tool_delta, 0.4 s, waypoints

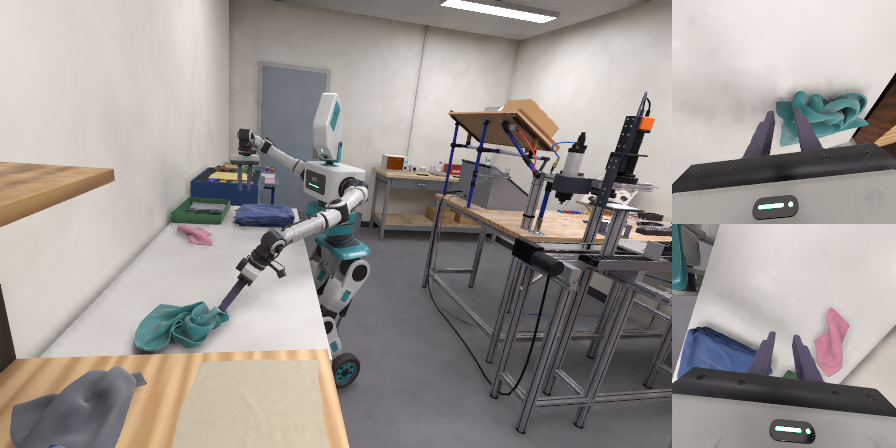R -432 362 1694, 0 100 0, -85 0 -53, 32. L -306 598 977, -54 83 -15, 7 -14 -99, 35. Base. Camera 1455, 3 29 96, 100 -9 0

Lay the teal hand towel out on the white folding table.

R500500500 L503500512500499500495 B500500500
